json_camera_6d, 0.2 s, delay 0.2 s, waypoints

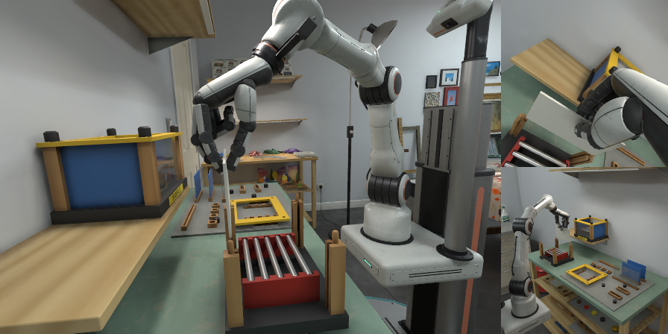R -47 -11 464, -1 99 16, -100 1 -9, 0, tips 20 56 176, 33 76 178, 8 76 178, -14 61 80, -31 59 72. Base. Camera 342, -5 -98 -18
{"arm": {"position": [-0.047, -0.011, 0.464], "rotation": [0.093, 0.163, -0.982, -0.996, 0.009, -0.093], "gripper": 0.000, "thumb": [0.020, 0.056, 0.176], "index": [0.033, 0.076, 0.178], "middle": [0.008, 0.076, 0.178], "ring": [-0.014, 0.061, 0.080], "little": [-0.031, 0.059, 0.072]}, "base": [0.000, 0.000, 0.000]}

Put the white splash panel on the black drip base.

{"arm": {"position": [-0.047, -0.002, 0.465], "rotation": [0.093, 0.162, -0.982, -0.996, 0.009, -0.093], "gripper": 0.000, "thumb": [0.021, 0.073, 0.170], "index": [0.031, 0.067, 0.175], "middle": [0.008, 0.067, 0.174], "ring": [-0.015, 0.061, 0.079], "little": [-0.030, 0.059, 0.072]}, "base": [0.000, 0.000, 0.001]}
